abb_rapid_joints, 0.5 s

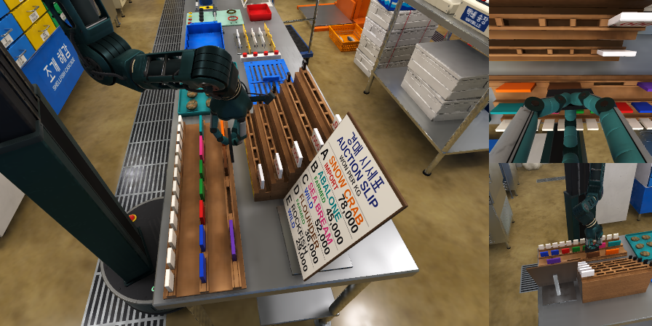R joints 53 6 98 39 -102 99, 326 -223 936, -3 0 -100, -80 -60 3, 2, tips 0 -6 151, 6 3 151, -13 8 153. Torso joints 843. Base. Camera 115 -682 1411, 31 58 -75, 87 -49 -3
MoveAbsJ [53.3,5.5,98.3,39.3,-101.9,99.0], vmax, fine, tool0;
g_MoveTo 2.5;
Set_thumb [0.0,-6.5,151.1];
Set_index [5.7,3.3,150.9];
Set_middle [-13.4,7.8,153.1];
Set_torso [842.8];
Set_base [0.0,0.0,0.0];

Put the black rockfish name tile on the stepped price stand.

MoveAbsJ [33.0,3.7,98.4,38.5,-89.5,115.0], vmax, fine, tool0;
g_MoveTo 12.0;
Set_thumb [0.0,9.9,140.5];
Set_index [-15.9,-8.9,134.1];
Set_middle [12.8,-7.8,134.7];
Set_base [0.1,0.0,0.0];
